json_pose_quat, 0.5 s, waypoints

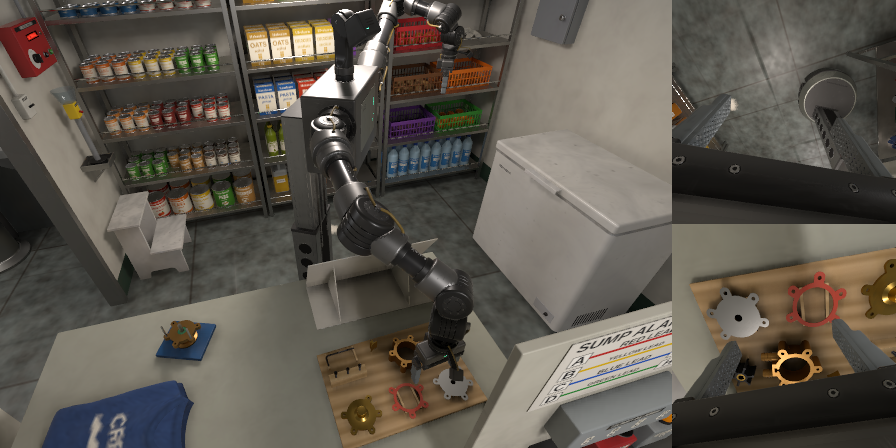R 462 -657 147, -1 -1 -100, -79 -61 1, 100. L 368 521 481, 0 0 -100, 0 -100 0, 110. Base. Camera 386 -1173 1023, -24 74 -63, 96 29 -4
{"right": {"position": [0.462, -0.657, 0.147], "rotation": [0.004, 0.898, -0.439, -0.002], "gripper": 0.100}, "left": {"position": [0.368, 0.521, 0.481], "rotation": [0.001, 1.000, 0.000, 0.000], "gripper": 0.110}, "base": [0.000, 0.000, 0.000]}

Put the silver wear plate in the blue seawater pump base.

{"right": {"position": [0.460, -0.660, 0.146], "rotation": [0.004, 0.898, -0.440, -0.002]}, "left": {"position": [0.369, 0.519, 0.481], "rotation": [0.000, 1.000, 0.000, 0.000]}, "base": [0.005, 0.000, 0.106]}
